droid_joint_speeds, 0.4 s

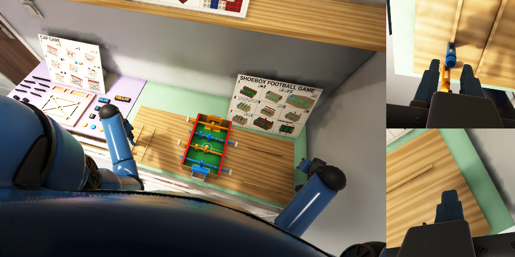R joints 28 -11 121 5 -80 -10, 428 -382 197, 47 -16 -87, -31 -95 1, 0. L joints 39 3 97 0 -100 -38, 372 451 116, 0 0 -100, 1 -100 0, 32. Torso joints 816. Base. Camera 92 19 923, 46 13 -88, 28 -96 0

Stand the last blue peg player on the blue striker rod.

[-0.01, 0.00, 0.01, 0.00, 0.00, 0.00, 1.00, 0.00, 0.00, -0.03, 0.00, 0.03, -0.01, 0.66, 0.000, 0.000, 0.000, 0.000]
